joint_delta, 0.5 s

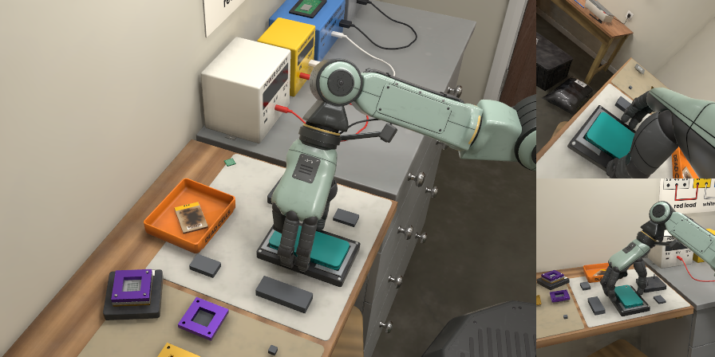R joints -6 14 95 35 -93 -63, 564 173 32, 2 0 -100, 25 97 1, 71, tips 20 8 149, 31 100 150, 8 97 150, -13 50 71. Torso joints 655. Base. Camera 495 897 835, 13 -73 -68, -98 -18 0

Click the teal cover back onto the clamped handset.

R500500500500501500501t500502500i500502500m500504500r500499508 B500500500
